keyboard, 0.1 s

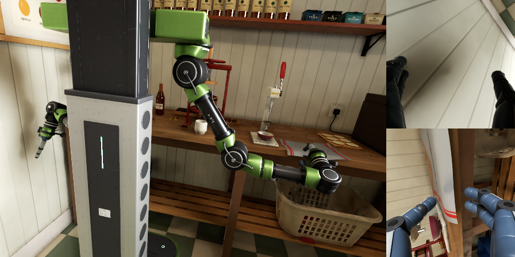R 575 353 872, 18 31 93, -6 95 -30, 44, tips 0 -31 145, 12 30 146, -12 30 146. L -803 484 1017, -58 79 21, 33 46 -82, 126, tips 0 75 145, 12 -74 147, -12 -74 147. Camera 1263, 3 29 96, 100 -10 0

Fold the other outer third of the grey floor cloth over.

R> d1 f1 w5
